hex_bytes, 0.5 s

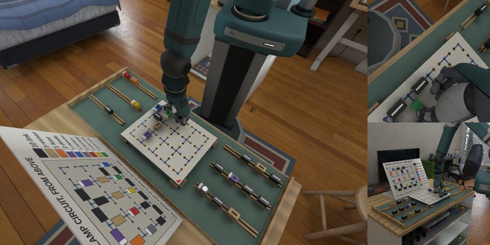R -24 510 399, -49 80 35, 65 60 -46, 17, tips 16 42 124, 23 72 99, 5 75 105. Base. Camera 599, 4 83 56, 100 -5 0

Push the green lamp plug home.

7FF847818800800800D2F800800800800800800800800800800800800
